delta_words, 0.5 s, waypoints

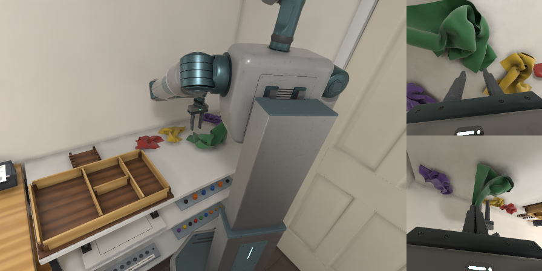R 259 663 1231, -68 64 36, -47 0 -88, 2. L 47 796 1269, 0 100 0, -85 0 -53, 49. Base. Camera 855, 7 56 83, 99 -12 0

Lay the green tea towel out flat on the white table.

R right 0 tipaway 0 close 2 L left 4 near 2 cw 15 open 3 B500500500
